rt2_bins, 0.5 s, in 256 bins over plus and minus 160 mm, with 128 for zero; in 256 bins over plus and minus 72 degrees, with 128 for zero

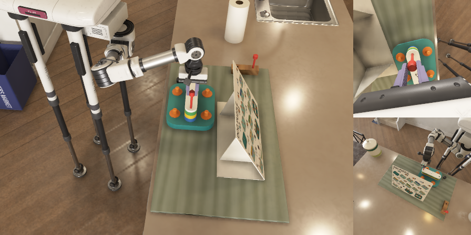R 654 -210 213, 0 0 -100, -97 -24 0, 23. Base. Camera 907 -1192 1226, -20 62 -76, 95 32 1

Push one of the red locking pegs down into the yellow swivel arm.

0 128 128 118 128 128 128 212 128 128 128
